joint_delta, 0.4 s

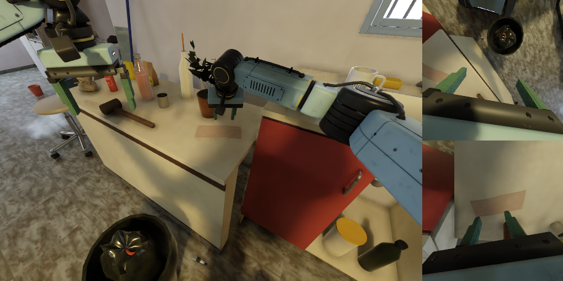R joints 83 24 -77 71 63 -86 57, 626 -171 886, 35 -9 -93, 22 98 -1, 51. L joints 100 28 -75 82 -84 110 -124, 492 152 1032, 0 0 -100, 0 100 0, 110. Torso joints 178. Camera 105 -17 1220, 75 -15 -64, -20 -98 0

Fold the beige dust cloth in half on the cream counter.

R475457487408451570491503
